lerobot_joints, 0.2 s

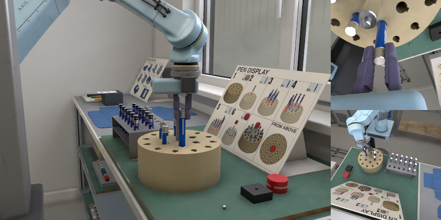R joints 49 41 -61 108 25 68 46, 51 -474 187, 0 0 -100, -25 -97 0, 15. Torso joints 524. Camera -627 -163 350, 92 -35 -20, -36 -93 0
{"j1.pos": 49.5, "j2.pos": 41.3, "j3.pos": -61.5, "j4.pos": 108.1, "j5.pos": 24.7, "j6.pos": 67.8, "j7.pos": 45.6, "grip.pos": 21, "t1.pos": 524.1}

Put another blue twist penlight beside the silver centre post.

{"j1.pos": 49.8, "j2.pos": 41.7, "j3.pos": -61.0, "j4.pos": 108.5, "j5.pos": 25.5, "j6.pos": 67.0, "j7.pos": 45.3, "grip.pos": 14, "t1.pos": 524.1}
